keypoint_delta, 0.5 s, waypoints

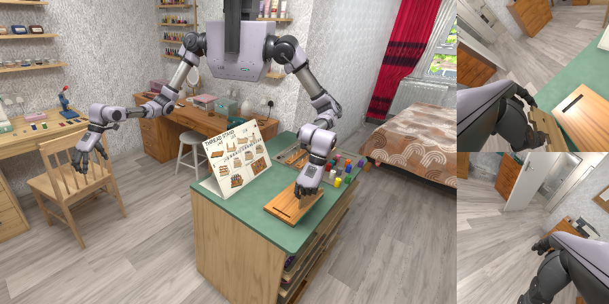R -562 550 848, 0 100 0, -39 0 -92, 96, tips 15 -12 123, 26 105 124, 5 106 125, -16 106 122, -40 102 103. L 311 589 721, 24 96 16, 71 -29 65, 27, tips 15 -18 124, 23 -75 126, 5 -45 63, -12 -43 56, -28 -40 51. Base. Camera 1510, 1 49 87, 100 -2 0

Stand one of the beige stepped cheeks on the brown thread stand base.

R500500500t500500500 L466506536492508461500497499t503485497i499514497m500500501r500500501l500500500 B500500500
